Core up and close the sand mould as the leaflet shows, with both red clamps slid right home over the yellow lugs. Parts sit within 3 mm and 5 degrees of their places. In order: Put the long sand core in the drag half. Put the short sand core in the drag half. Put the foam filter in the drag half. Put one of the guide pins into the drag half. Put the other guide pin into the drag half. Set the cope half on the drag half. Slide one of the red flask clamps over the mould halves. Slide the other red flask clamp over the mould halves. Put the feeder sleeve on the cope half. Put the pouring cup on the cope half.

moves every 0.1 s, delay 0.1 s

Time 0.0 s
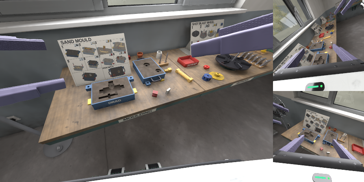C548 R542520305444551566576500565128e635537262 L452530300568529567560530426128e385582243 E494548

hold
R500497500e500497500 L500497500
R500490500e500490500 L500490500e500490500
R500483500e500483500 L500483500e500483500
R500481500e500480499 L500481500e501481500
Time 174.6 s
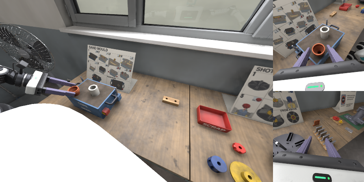C545 R704590215570559541550500414060e605524139 L410593347570564532542500409074e373539251 E535545

L466472501
L458478506
L454483510
L453486511
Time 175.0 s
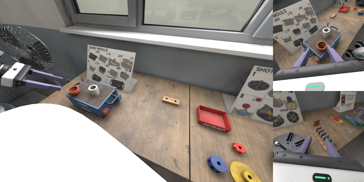C545 R704590215570559541550500414060e605524139 L395581347570564532542500409074e372536254 E535545

L460488510
L468490509
L478493506
L487497504
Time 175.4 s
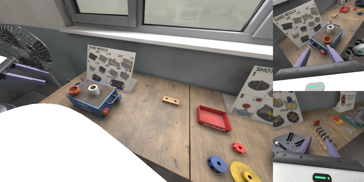C545 R704590215570559541550500414060e605524139 L376575351571563532542499409074e373534269 E535545

L494499502
hold
hold
hold
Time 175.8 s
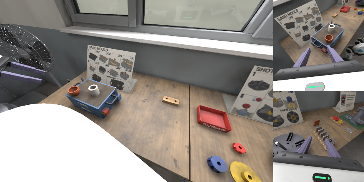C545 R704590215570559541550500414060e605524139 L374575352570563532542499409074e373534271 E535545

hold
hold
hold
hold
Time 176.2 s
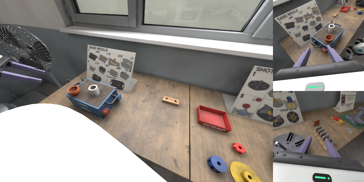C545 R704590215570559541550500414060e605524139 L374575352570564532542499409074e373534271 E535545

hold
hold
hold
hold
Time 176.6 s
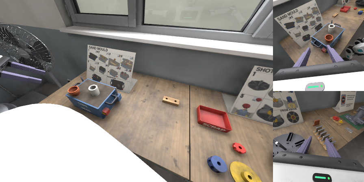C545 R704590215570559541550500414060e605524139 L374575352570564532542499409074e373534271 E535545

done
